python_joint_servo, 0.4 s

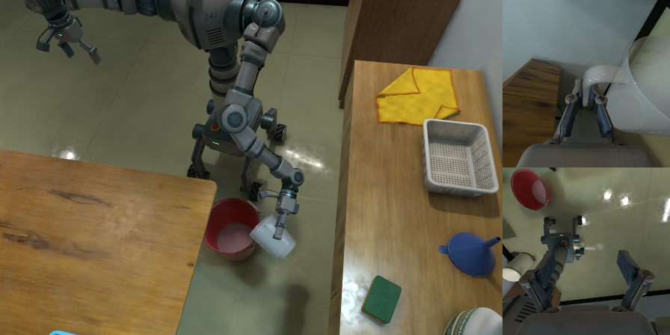R joints 115 61 -70 118 -66 115 -117, 395 -280 1026, 0 0 -100, 0 -100 0, 96. L joints 71 -10 123 78 24 -78 -17, 603 451 607, 98 7 -19, -15 -36 -92, 8. Torso joints 216. Base. Camera 965 563 1712, -46 -23 -86, -36 93 -6
right.servo_j([2.002, 1.065, -1.213, 2.053, -1.158, 2.010, -2.036])
right.gripper.move(0.096)
left.servo_j([1.235, -0.168, 2.139, 1.362, 0.412, -1.361, -0.299])
left.gripper.move(0.008)
torso.move(0.216)
base.move(0.000, 0.000, 0.000)

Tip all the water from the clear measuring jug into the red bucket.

right.servo_j([2.001, 1.067, -1.213, 2.054, -1.158, 2.009, -2.037])
left.servo_j([1.505, -0.133, 2.103, 1.606, 0.055, -1.371, 0.173])
left.gripper.move(0.000)
